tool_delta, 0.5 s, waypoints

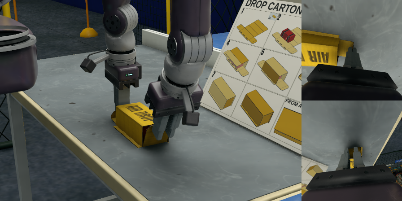R 13 369 943, -21 87 45, -90 0 -43, 16. L -83 394 1145, -4 100 9, -42 -10 90, 1. Base. Camera 416, -1 31 95, 100 3 0

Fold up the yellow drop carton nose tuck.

R493500502500489500500 L500500500500500500501 B500500500
